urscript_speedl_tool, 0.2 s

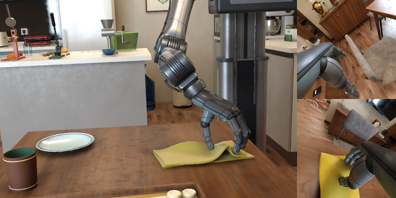R 193 337 944, 3 100 -1, 96 -3 -27, 51, tips 18 21 148, 25 89 149, 5 90 149, -15 91 145, -33 93 130. L 749 171 915, 0 100 0, -5 0 100, 114, tips 18 13 147, 25 -124 148, 5 -124 149, -15 -125 145, -33 -123 122. Camera 368, -1 21 98, 100 4 0

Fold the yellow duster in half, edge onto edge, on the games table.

speedl(in_tool([0.001, -0.001, 0.027, 0.00, 0.00, 0.00]), a=5) # right
rq_move(142) # right
set_thumb([0.000, 0.000, 0.000]) # right
set_index([0.000, 0.000, 0.000]) # right
set_middle([0.000, 0.000, 0.000]) # right
set_ring([0.000, 0.000, 0.000]) # right
set_little([0.000, 0.000, 0.000]) # right
speedl(in_tool([0.000, 0.000, 0.000, 0.00, 0.00, 0.00]), a=5) # left
rq_move(0) # left
set_thumb([0.000, 0.000, 0.000]) # left
set_index([0.000, 0.000, 0.000]) # left
set_middle([0.000, 0.000, 0.000]) # left
set_ring([0.000, 0.000, 0.000]) # left
set_little([0.000, 0.000, 0.000]) # left
